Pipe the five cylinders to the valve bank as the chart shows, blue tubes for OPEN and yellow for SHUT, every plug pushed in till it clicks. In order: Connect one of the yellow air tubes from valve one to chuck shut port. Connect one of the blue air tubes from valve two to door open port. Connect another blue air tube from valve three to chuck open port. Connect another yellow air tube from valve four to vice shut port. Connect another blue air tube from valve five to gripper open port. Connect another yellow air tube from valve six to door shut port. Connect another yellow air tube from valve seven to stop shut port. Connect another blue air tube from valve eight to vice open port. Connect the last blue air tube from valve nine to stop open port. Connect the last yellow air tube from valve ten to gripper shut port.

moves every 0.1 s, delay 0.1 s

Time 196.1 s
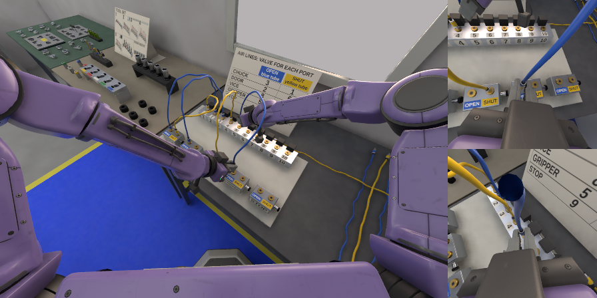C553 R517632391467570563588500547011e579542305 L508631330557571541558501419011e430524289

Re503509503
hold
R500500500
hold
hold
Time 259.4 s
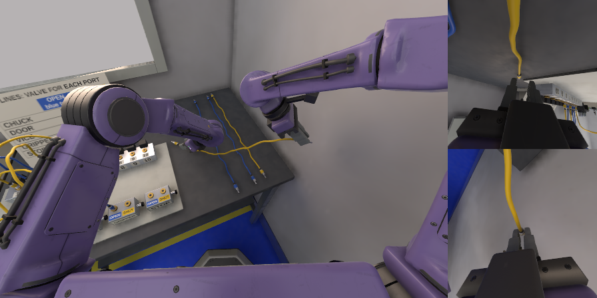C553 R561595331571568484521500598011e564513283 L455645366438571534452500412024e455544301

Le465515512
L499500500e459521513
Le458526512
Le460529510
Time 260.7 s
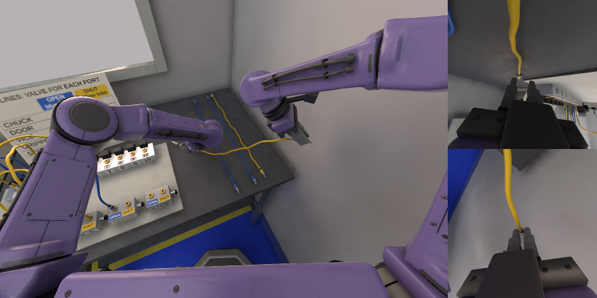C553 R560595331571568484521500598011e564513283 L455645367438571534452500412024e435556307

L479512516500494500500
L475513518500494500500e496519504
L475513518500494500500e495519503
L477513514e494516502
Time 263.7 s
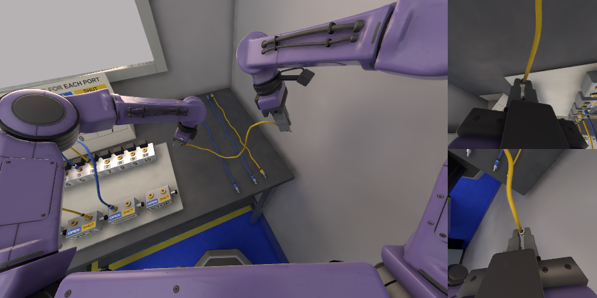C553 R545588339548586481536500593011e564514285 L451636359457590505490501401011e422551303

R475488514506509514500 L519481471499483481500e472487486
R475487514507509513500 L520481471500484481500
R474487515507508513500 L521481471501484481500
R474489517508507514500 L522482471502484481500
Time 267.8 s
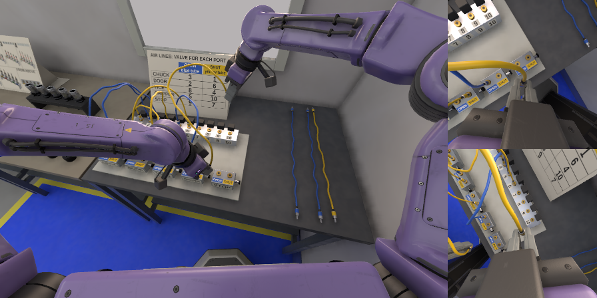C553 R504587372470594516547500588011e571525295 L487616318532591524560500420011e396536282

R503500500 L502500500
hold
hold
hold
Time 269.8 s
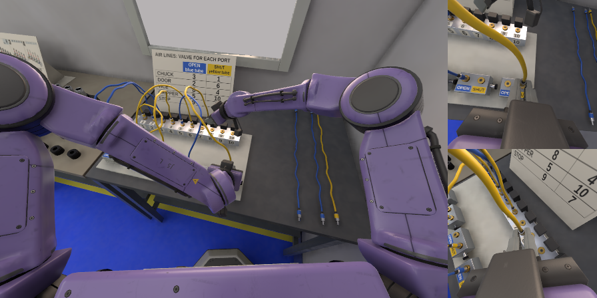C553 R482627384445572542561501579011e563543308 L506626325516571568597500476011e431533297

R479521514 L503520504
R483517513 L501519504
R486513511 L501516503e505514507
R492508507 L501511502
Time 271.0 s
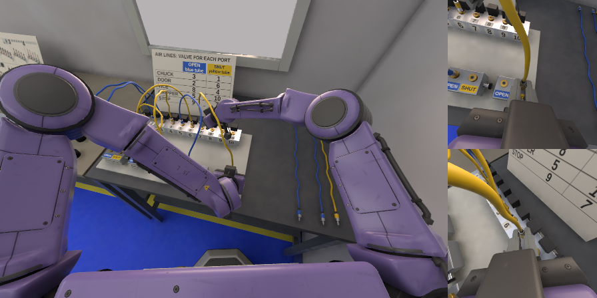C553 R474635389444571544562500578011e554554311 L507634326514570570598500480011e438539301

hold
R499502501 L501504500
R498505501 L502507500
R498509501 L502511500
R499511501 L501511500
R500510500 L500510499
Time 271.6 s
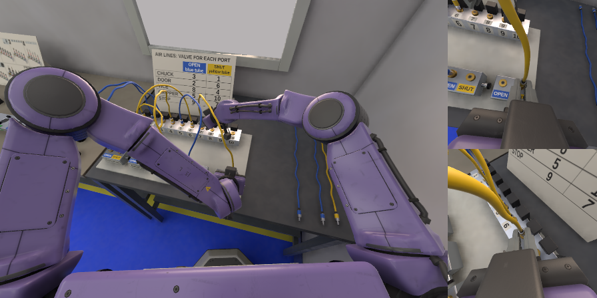C553 R474637390444571544562500578011e553555311 L508636327514570570598500480011e439540301

R500507500 L500507499
L500505499
hold
hold
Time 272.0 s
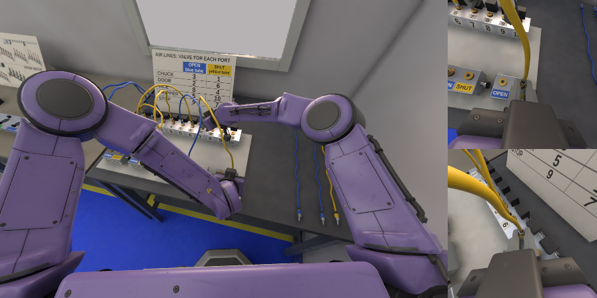C553 R474638390444570544562500578011e553557312 L508638327514569571598501480011e441542302

hold
R500502501
R499500501
R499495501
R499491501
R499489501
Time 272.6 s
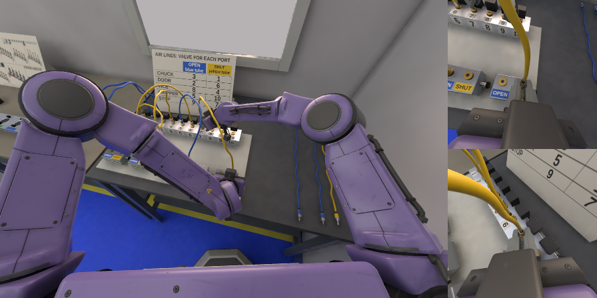C553 R474638390445571544562500578011e553557312 L508639327514570570598501480011e441542302

R500490500
hold
hold
hold
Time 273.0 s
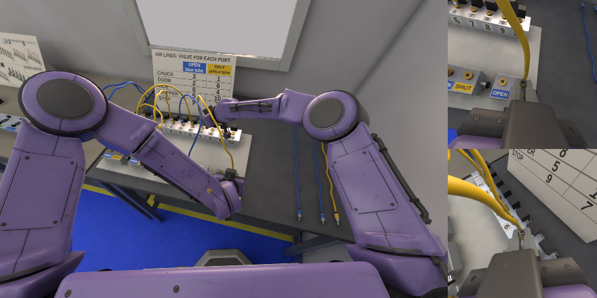C553 R473635390445571544562500578011e553555311 L508639327514570570598501480011e441542302

hold
hold
R501503498
R502506498
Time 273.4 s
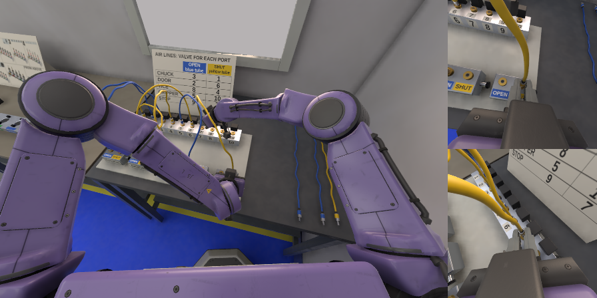C553 R473635390444571544562500578011e553555311 L508639326514570570598501480011e441542302

R502509498
R502510499
R501509499
R501507499
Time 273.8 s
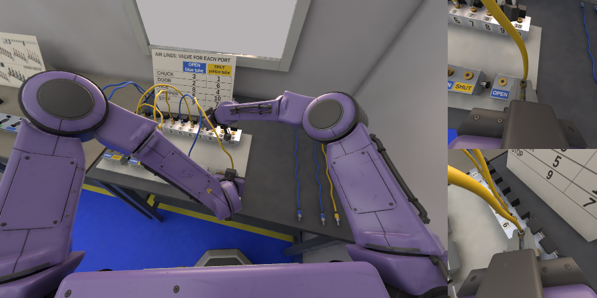C553 R474638390445571544562500578011e553556311 L508639326514570570598501480011e441542302

hold
hold
hold
hold
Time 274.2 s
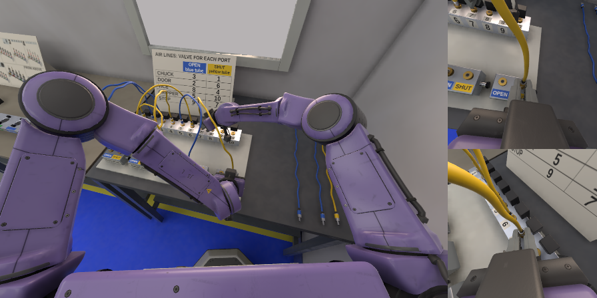C553 R474639390444570544562500578011e553557312 L508639327514570570598501480011e441542302

hold
R501503499 L500502500
R500506499 L500504499
R500510499 L500508499
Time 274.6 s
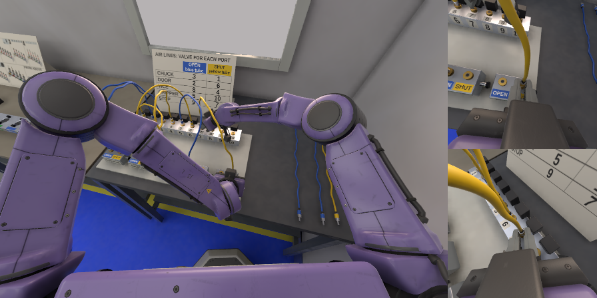C553 R474639390444570544562500578011e553557312 L508639327514570570598501480011e441542302

R500513499 L500511499
R500514499 L500513499
R500514499 L501513499
hold
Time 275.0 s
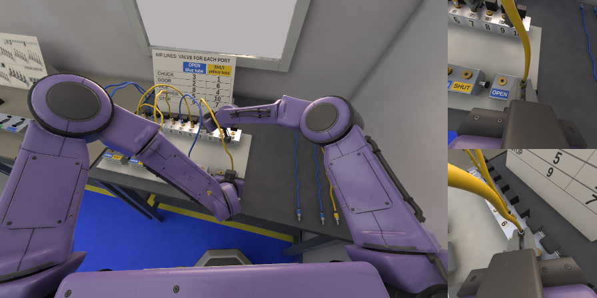C553 R474640390444569546563500578011e553559313 L508640327514568572598501480011e442544304

hold
hold
hold
hold
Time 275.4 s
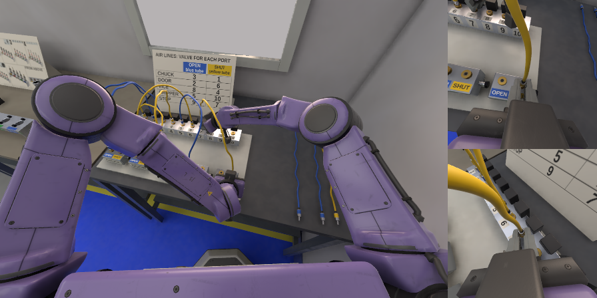C553 R474641391444569546563499578011e553559313 L508641327514568572598501480011e443544304

hold
R500507499 L501507500
R500505500 L501504500
R500502500 L501502500
R500500499 L501500500
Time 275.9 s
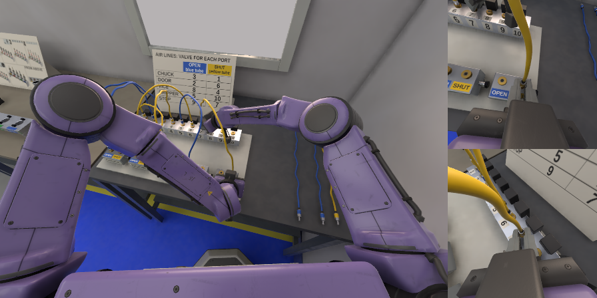C553 R474641390444570545563500578011e553559313 L508640327514569571598501480011e442544303

L500499500
R500499499
hold
hold
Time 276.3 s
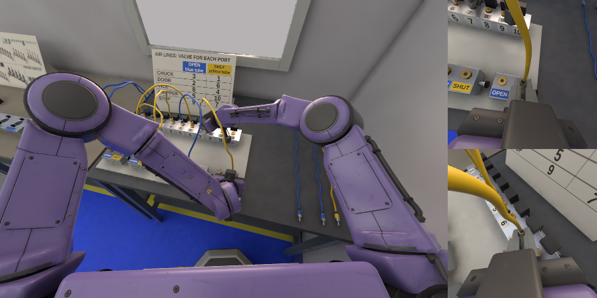C553 R474641389444571544562500578011e553558312 L508640326514570570598500480011e441543302

hold
hold
R501499499500500500515 L501499499500500500514
R501499499500500500508 L501499499500500500508
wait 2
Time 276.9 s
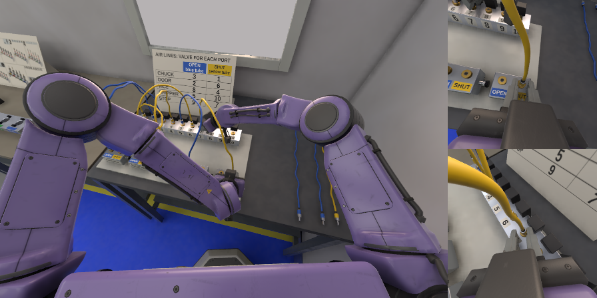C553 R474640390445570544562500578019e553558312 L508640327514570570598500480019e441543303

R502499500 L500499499
R505493496 L498492493
R510484492 L496482487
R517475485499501499500 L494471481499501500500
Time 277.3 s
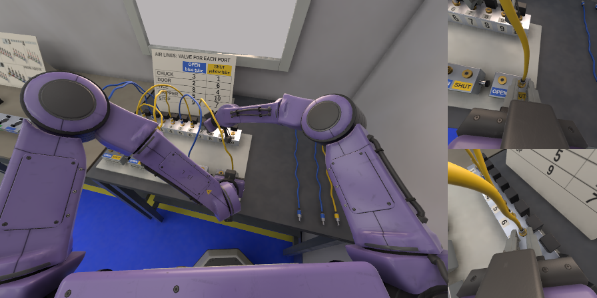C553 R475640389444571544562500578019e553557311 L507639325514570570598500480019e441542302

R524469481498501497505 L491463480497502501505e477473486
R530469478496501495500 L488458482495503502500e465472483
R534471476493501492500 L484456489491505503500
R539475475490502489500 L481456497488507504500
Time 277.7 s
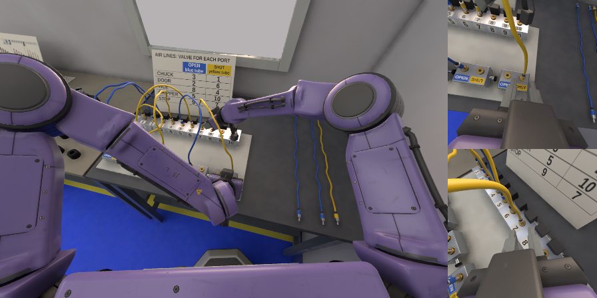C553 R482630383447573543563500578024e558545309 L504627319515573567597500478024e435535298

R544476474488503487500 L478455505485509505500
R548478473486504484500 L475453510482511505500e434495472
R550480472484504483500e510469478 L473451515481512506500e438504474
R551481471483504481500e508474480 L470451520481513506500e447510478
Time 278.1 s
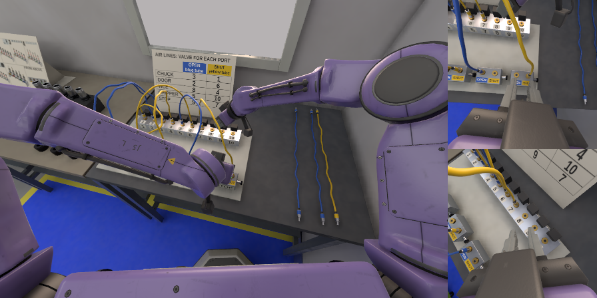C553 R497623375460585535566500575024e563532302 L497613321516584552595501468024e416529289

R551482471482504481500 L469452525483514507500e460512483
R553481471482504481500 L469451529485514506500e471510487
R553481471482505482500 L470450533488515506500e482508492
R553480470482505482500 L471449538490515505500e491506497
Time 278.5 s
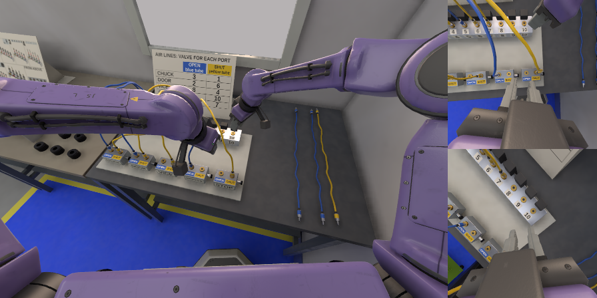C553 R513617366479596519569500572024e566524295 L487597328517593533589500454024e401532283

R553480470481505482500 L471449542492515505500e499504502
R553480470481504482500 L471450544494515505500e505502506
R549482473482504483500 L473455541495513504500
R541485477485503486500 L477462535497511503500
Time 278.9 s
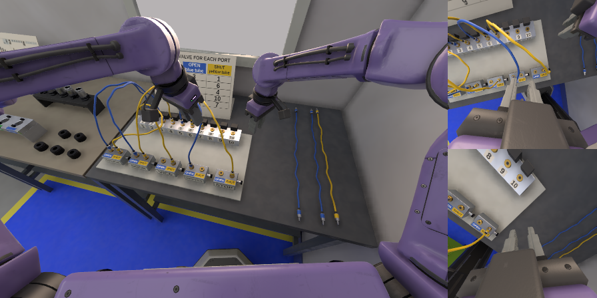C553 R530610356499600501573500568024e567519290 L478580341516596522580500440024e399534283

R530489483488502490500 L483473525498508502500
R517493490493501494500
L495493505
hold
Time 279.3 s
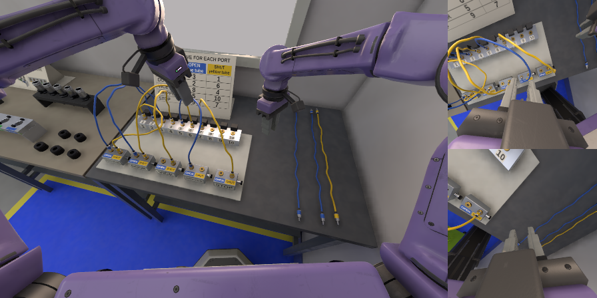C553 R539607351509599489575500567024e567518289 L472572349516597518574500433024e401533284

hold
L500500500
hold
B502500495
B505500484
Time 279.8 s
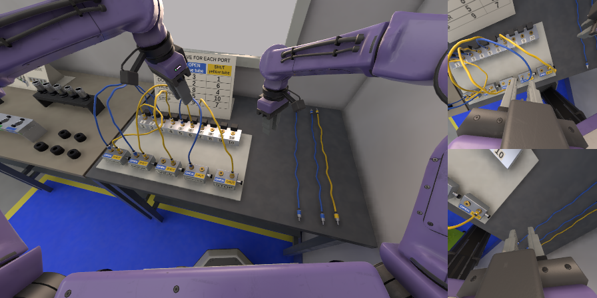C553 R540606351510599488575500567024e567518289 L472572349516597518574500433024e402533284

B508500469
R502501501 L502501502 B512500455
B515499444
R503501501500501500500 B518499435
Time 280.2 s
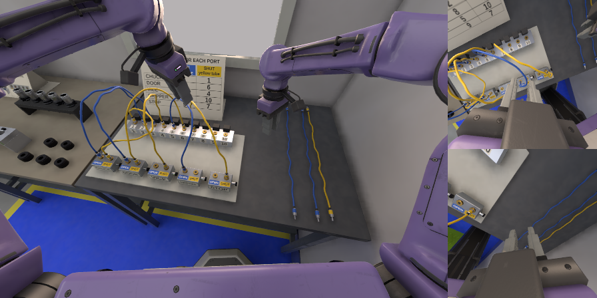C553 R540606351510599488575500567024e568518289 L472572349516597518574500433024e402533285

L503500501 B520499428
B522498423
R501500499 B522498419
B522498420
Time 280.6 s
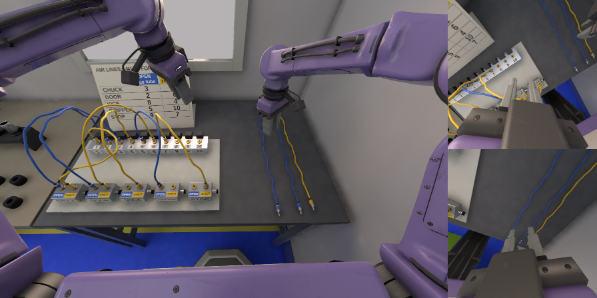C553 R540606351511599488575500566024e567518289 L473572349516597518574500433024e402533285

B522498423
L500500499500501500500 B521498426
B519499433
L499500499 B516499443
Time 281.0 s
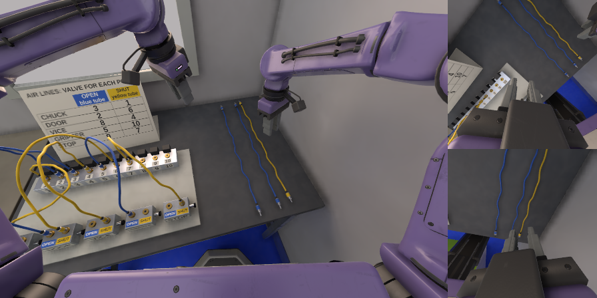C553 R540607351510599488575500566024e567517288 L473572349516597518574500433024e402533284

R499499499 B513499453
R498499499 B510499464
L499499498 B506500477
L498499498500499500500
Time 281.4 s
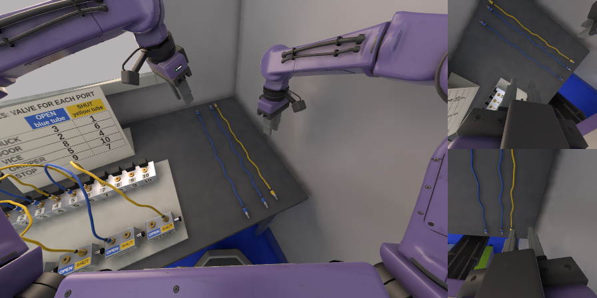C553 R540607351510599488575500566024e567517288 L473572349516597518573500432024e402533284

R497499499
hold
hold
hold
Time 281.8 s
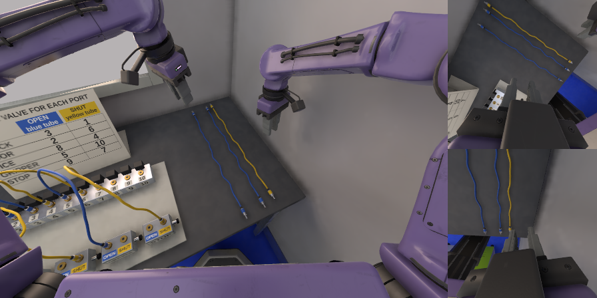C553 R540606351510599488575500566024e567518289 L472572349516597518574500433024e402533285

hold
hold
R500500500
hold
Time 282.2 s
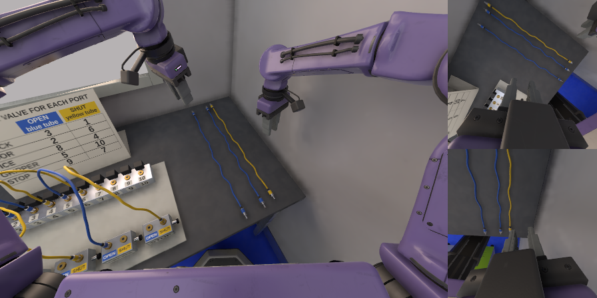C553 R540607351510599488575500566024e567518288 L472572349516597518574500433024e402533284

hold
hold
R496504492498501498500 L501503502499503501500
R490509482495503496500 L501506504498506502500
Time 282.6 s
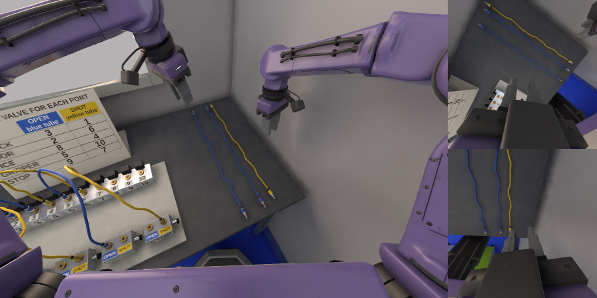C553 R540607351510599488575500566024e567518289 L472572349516597518574500433024e402533284

R482517468490506493500 L501511507496512505500
R476523457487508490500 L501515509494516507500
R473528450484509488500 L501519511494519508500
R472530447483509488500 L501521512494520509500
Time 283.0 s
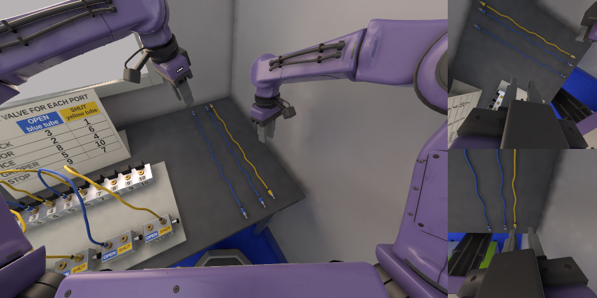C553 R535611343516597480578500562024e561518289 L473574351513598513567501425024e405534288

R471530446482510488500 L501521512494521509500
R471529445482510489500 L501520511495521509500
R470528445481510489500 L501520511495521510500e522513517
R470528446482509490500e474525515 L501519512496521510500
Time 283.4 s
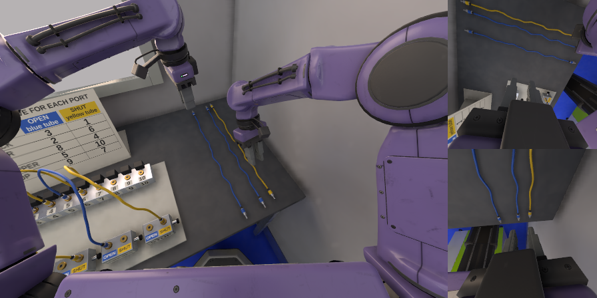C553 R526620325525588460585500553024e549522292 L473581355506600503548500412024e412537293

R471531452483509492500e484530520 L500519513497520511500
R475534460486507494500e491534523 L500519513497520511500
R483540471489505495500e498539526 L500519513498520511500
R489544481493503497500e500540524 L500519514498520510500
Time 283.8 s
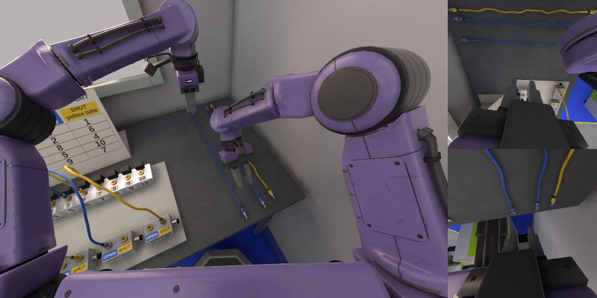C553 R517630309529576442589500545024e542531297 L473588359494600499526500403024e420541299

R495541490 L500516512499517509500
R498534496 L499513509500513507500
R499521499500501500500 L499507505501508504500
L500503502501504502500
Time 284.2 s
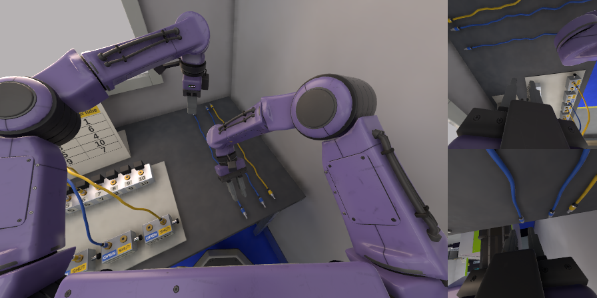C553 R514642304530571436591500542024e541542304 L473592362484599498508500400024e425544302

hold
hold
L500500500
hold
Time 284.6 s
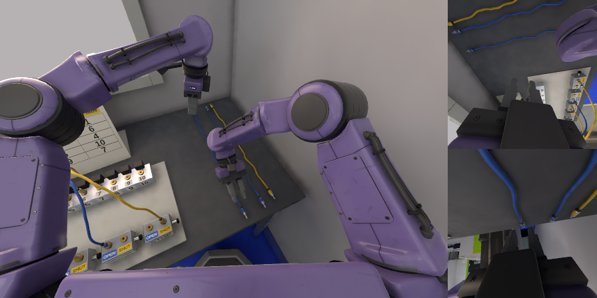C553 R514646304530571436591500542024e541544305 L473594364482598500502500400024e426545302

Le501496499
Le504488496
L500500499e507480493
Le510476490
Le513475489
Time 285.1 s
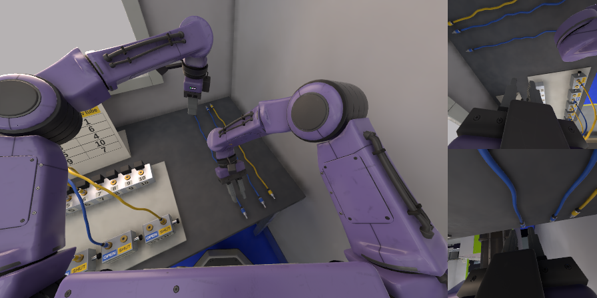C553 R514646304530571436591500542024e541544305 L473594363482598500503500400024e427542301

Le514477489
hold
hold
hold
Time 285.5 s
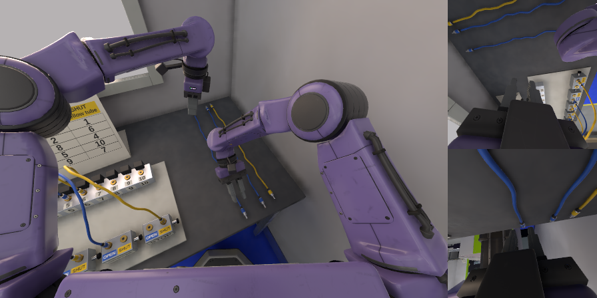C553 R514646304530571436591500542024e541544305 L473594363482598500503500400024e431535298

hold
R502503495
R505505490 L500499500
R508510484
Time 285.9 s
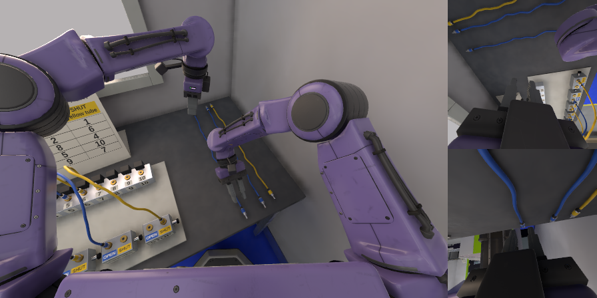C553 R514646304530571436591500542024e541544305 L473594363482598500503500400024e431534297

R509514481
R509516480
R507515482
R505512486
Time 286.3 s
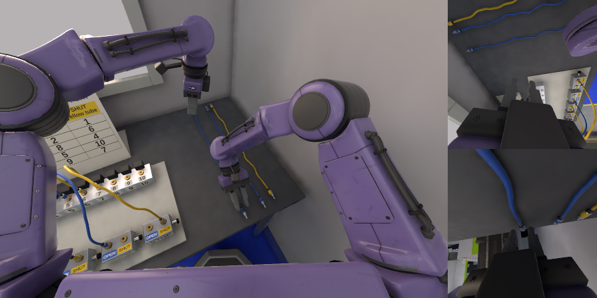C553 R517650298530571436591500542024e541544305 L473594363482598500503500400024e431534297

R504509490
R502506495
R501505498
hold
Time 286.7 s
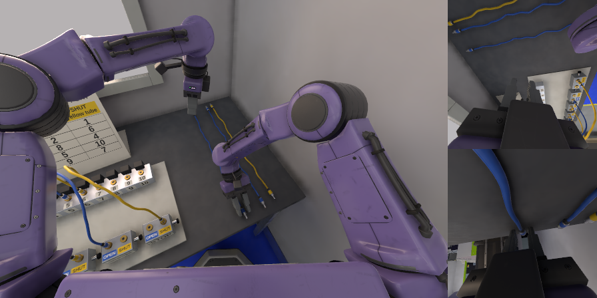C553 R518653295530571436591500542024e541545305 L473594363482598500503500400024e431534297

R500503500500500500476
hold
hold
hold
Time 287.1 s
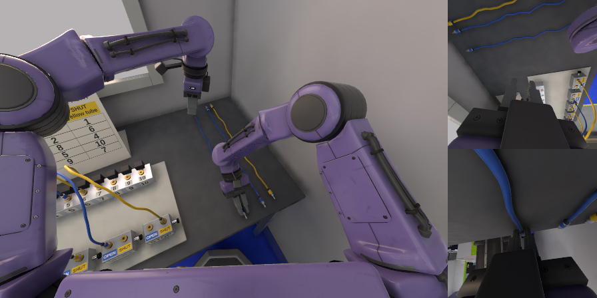C553 R518653295530571436591500542011e541545305 L473594363482598500503501400024e431534298

R501502499 L501501501499501500500
R501501499 L501504503499504502500
R500498499 L501509506500507504500
R500492499 L501516510501513507500
R500486499 L501522513501517510500
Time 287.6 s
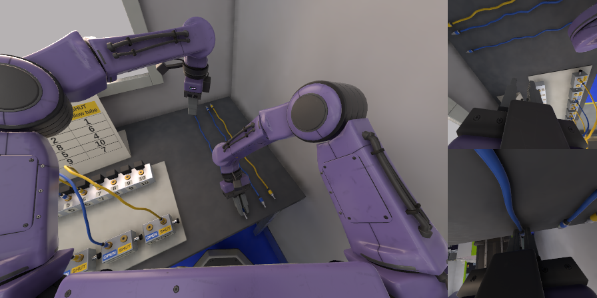C553 R518653295530571436591500542011e541545305 L473595364480598500499500400024e432535298

R501480499 L501526514502521511500
R502478497 L501528515502522512500
R503477494499501500500 L501527516504522512500
R504477490499502500500 L501527517504522511500
